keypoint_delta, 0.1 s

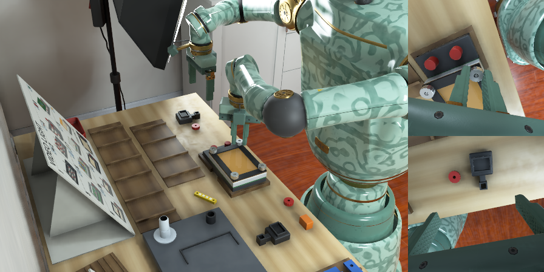R -13 707 1285, -1 100 0, -44 0 90, 110. L 95 759 1081, 0 100 0, 98 0 -18, 18. Base. Camera 825, 0 57 82, 100 1 0

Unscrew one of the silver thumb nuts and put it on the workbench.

R500500500 L500501500492501518510501483 B500500500
